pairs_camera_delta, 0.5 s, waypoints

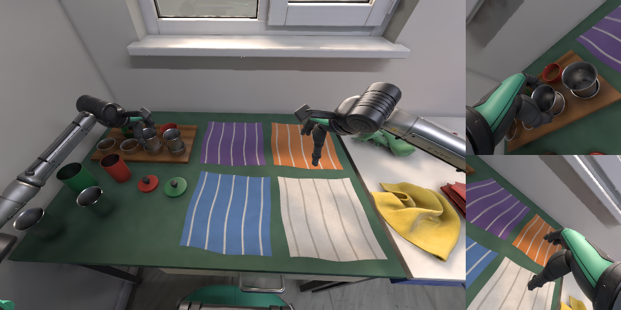R 218 -27 511, 1 66 75, 4 -75 66, 96, tips 15 -12 123, 21 106 124, 4 106 125, -13 107 122, -28 104 102. L -308 -62 652, 0 66 75, -4 75 -66, 48, tips 15 -16 124, 24 -80 125, 6 -77 125, -10 -43 56, -22 -42 51. Base. Camera 1309, 0 -66 -75

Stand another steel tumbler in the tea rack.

R: position x=+0 y=+0 z=+0 | L: position x=+0 y=+0 z=+0 grip=+8 thumb thumb_x=+0 thumb_y=+4 thumb_z=+0 index index_x=+0 index_y=-4 index_z=+0 middle middle_x=+0 middle_y=-4 middle_z=+0 ring ring_x=+0 ring_y=+0 ring_z=+0 little little_x=+1 little_y=+1 little_z=+1 | base forward=+0 left=+0 turn_left=+0.0
